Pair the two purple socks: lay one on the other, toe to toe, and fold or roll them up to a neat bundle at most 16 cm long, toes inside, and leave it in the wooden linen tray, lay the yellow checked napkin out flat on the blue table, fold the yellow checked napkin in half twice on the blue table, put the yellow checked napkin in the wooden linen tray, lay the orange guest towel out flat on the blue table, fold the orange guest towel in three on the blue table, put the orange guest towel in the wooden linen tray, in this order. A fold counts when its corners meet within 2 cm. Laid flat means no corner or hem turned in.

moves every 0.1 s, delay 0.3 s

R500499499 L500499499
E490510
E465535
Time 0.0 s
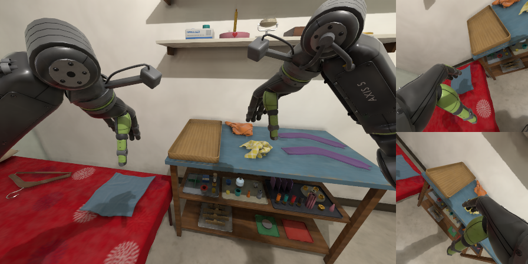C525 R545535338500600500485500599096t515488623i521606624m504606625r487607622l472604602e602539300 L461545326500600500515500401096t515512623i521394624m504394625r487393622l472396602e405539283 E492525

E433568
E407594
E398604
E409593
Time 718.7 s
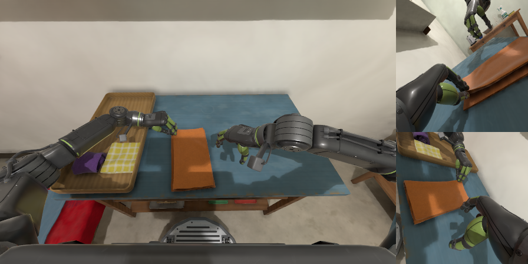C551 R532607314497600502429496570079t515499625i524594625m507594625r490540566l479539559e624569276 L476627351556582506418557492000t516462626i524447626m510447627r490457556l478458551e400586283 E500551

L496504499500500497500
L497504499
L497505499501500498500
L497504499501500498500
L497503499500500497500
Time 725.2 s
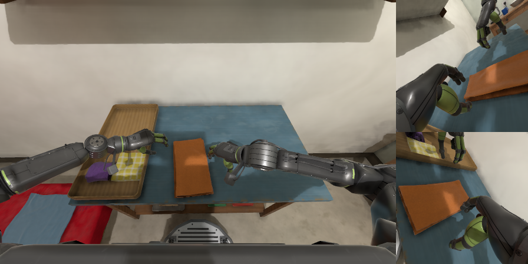C551 R521633315498600502437497577079t515499625i524594625m507594625r490540566l479539559e614586278 L463631333542588522422547459050t515486624i524421625m507421625r490460566l479461559e380576259 E500551

R469512503500507500500
R472512503500507499500e467515509
R475512502500506499500
R481512502500506500500
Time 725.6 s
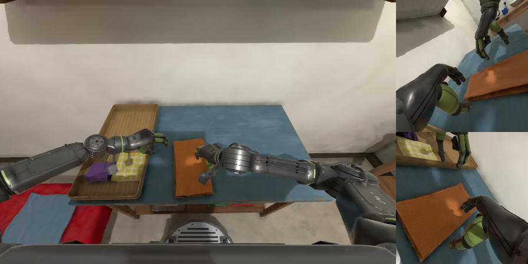C551 R507639317499600501445498583079t515499625i524594625m507594625r490540566l479539559e600597284 L463631333542588522422547459050t515486624i524421625m507421625r490460566l479461559e380576259 E500551

R487512501500506500500
R492511500
R496511500
R498511500
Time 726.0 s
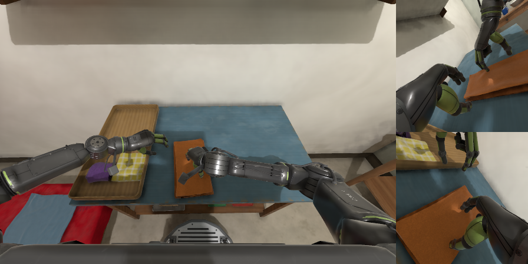C551 R500645318500600500452499588079t515499625i524594625m507594625r490540566l479539559e589603285 L463632333542588522422547459050t515486624i524421625m507421625r490460566l479461559e380576259 E500551

R498511500
R498511500
R498510500
R499507499
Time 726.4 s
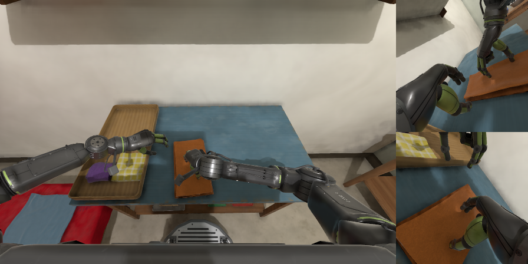C551 R498650318500600501452499588079t515499625i524594625m507594625r490540566l479539559e587605284 L463632333542588522422547459050t515486624i524421625m507421625r490460566l479461559e380576259 E500551

R500505499
R500503499
hold
R501500499500501500500i500501500m499501500
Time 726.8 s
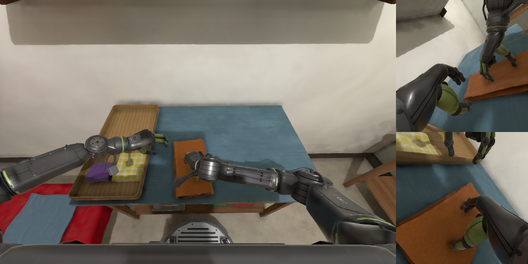C551 R498654318500600501452499588079t515499625i524594625m507594625r490540566l479539559e586606283 L463632333542588522422547459050t515486624i524421625m507421625r490460566l479461559e380576259 E500551

hold
hold
hold
R501501499
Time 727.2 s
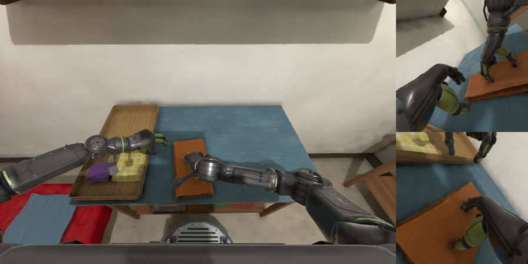C551 R497654318500600501453499588080t514499625i523594625m506594625r490540566l479539559e586606283 L463632333542588522422547459050t515486624i524421625m507421625r490460566l479461559e380576259 E500551

hold
R501501499t501500500
R502501497i501500501
R503501495500501500500t502500500e502500500
R503501492
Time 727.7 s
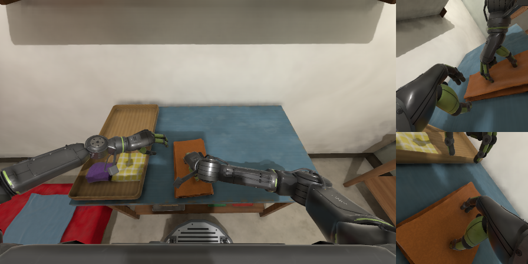C551 R497654318500600501453499588080t514499625i523594625m506594625r490540566l479539559e585606283 L463632333542588522422547459050t515486624i524421625m507421625r490460566l479461559e380576259 E500551

R504501490500501500500t502499499
R504501489500502500500m500499501
R504501489i500499500
R504501491t501498500
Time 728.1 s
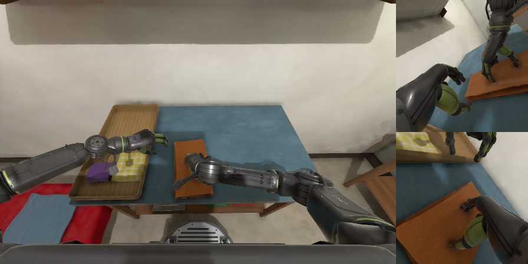C551 R498654316499600501454499589079t515501624i524595626m506595625r490540566l479539559e587607282 L463632333542588522422547459050t515486624i524421625m507421625r490460566l479461559e380576259 E500551

R503501493500501500500t500498500
R503501495m500498500
Rt500498500i500498499
hold
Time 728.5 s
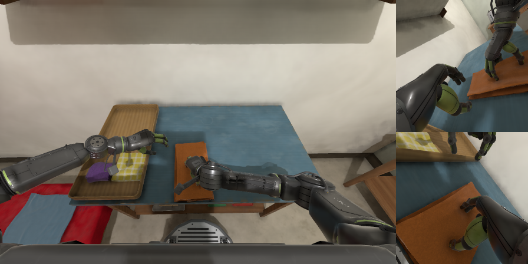C551 R499654313499600502456498590080t516500624i524595626m506595626r490540566l479539559e588608280 L463632333542588522422547459050t515486624i524421625m507421625r490460566l479461559e380576259 E500551

Rt500497500
Rt499498500m500499499
R501501498
R502501495499501500500
R504501493
R505501491500502500500i500500501
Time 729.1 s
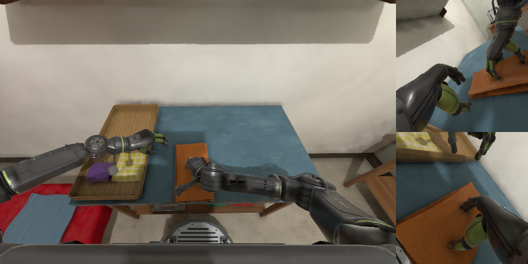C551 R500654313499600502456498590080t515499624i524594625m506594625r490540566l479539559e588608280 L463632333542588522422547459050t515486624i524421625m507421625r490460566l479461559e380576259 E500551

R505501489m500499501
R504500488
R505500488500501499500t500499501
R505501487500502499500
